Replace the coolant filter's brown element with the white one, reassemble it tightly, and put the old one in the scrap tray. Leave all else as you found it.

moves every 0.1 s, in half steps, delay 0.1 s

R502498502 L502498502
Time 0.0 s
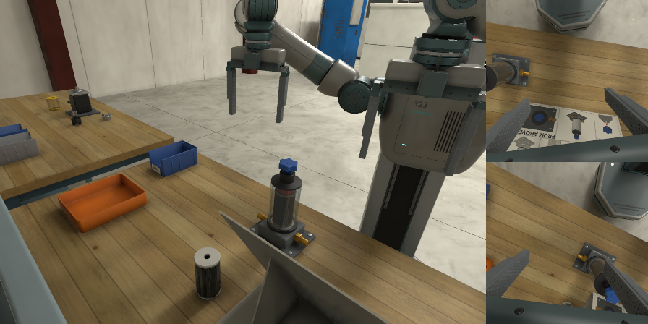C527 R509562435500600500590500455128e510504520 L574559364500600500590500456128e651522345

R502494502 L502494502
R502484502e499486496 L504484501e496488501
R504470499e499472496 L504470501e498474500
R504454499e499456496 L504454499e498458500
R504442501e499448496 L504442499e496448503
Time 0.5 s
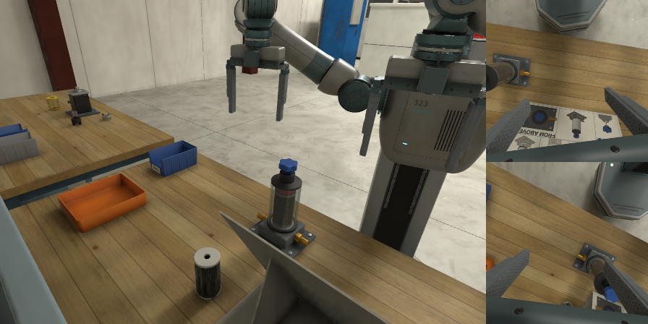C527 R509559435500600500590500455128e510500520 L574556364500600500590500456128e651518345

R502432502e501440496 L502434500e495442505
R502436502e501442496 L502436502e497444505
R502440502e501446496 L502442502e496448503
R504448501e499450496 L504450501e496452501
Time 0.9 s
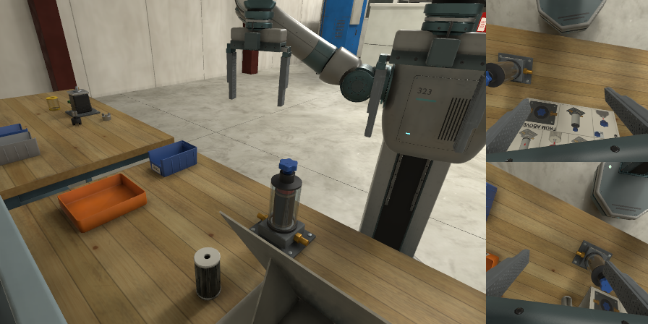C527 R509548435500600500590500455128e510491520 L574545364500600500590500456128e651508346

R504448501e497450496 L502450502e496452501
R504446501e497446496 L504446501e496448501
R502444502e497446496 L504444501e496448501
R502444502e499444496 L504444501e496446501
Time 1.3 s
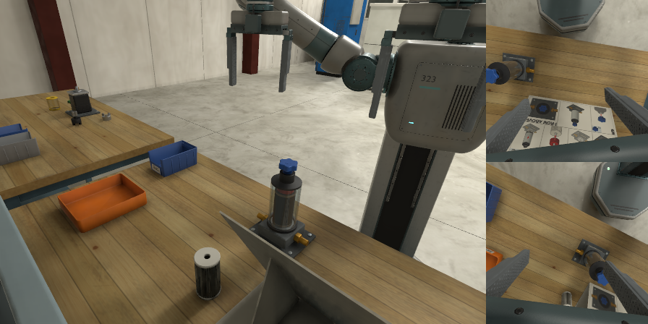C527 R509539435500600500590500456128e510482520 L574536364500600500590500456128e651499346

R502444502e499446496 L502446502e496448501
R502444500e499446496 L502446502e496448503
R504446499e499448496 L502446502e496450503
R504450501e497452496 L504450501e496454501
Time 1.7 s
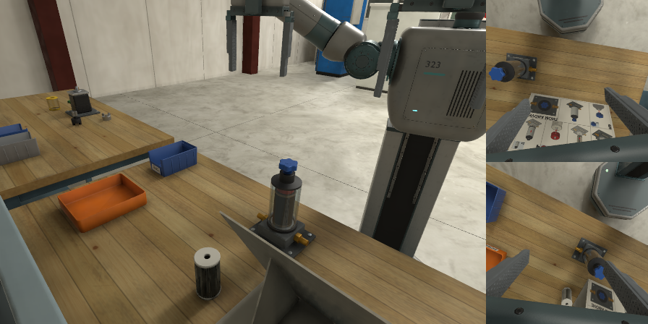C527 R509530435500600500590500455128e510472519 L574527364500600500590500456128e651490346

R504460501e494456497 L504460501e498458498
R502474502e494470497 L504474501
hold
hold
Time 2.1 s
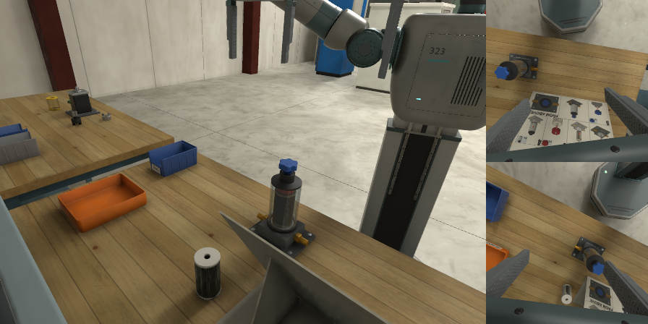C527 R509524435500600500590500456128e510467520 L574521364500600500590500456128e651484345

hold
R504496501
hold
hold
